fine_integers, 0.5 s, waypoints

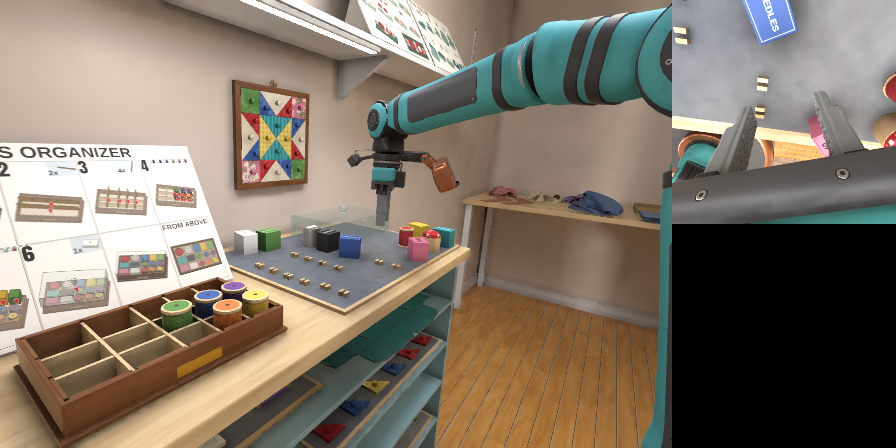R 487 -474 964, 0 1 -100, 1 -100 -1, 53. Camera 365 355 1136, 27 -94 -22, -96 -28 4
48699,-47402,96425,-31334,-183,-20,5292

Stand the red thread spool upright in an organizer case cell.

44827,-60143,96541,-31390,1497,55,5592
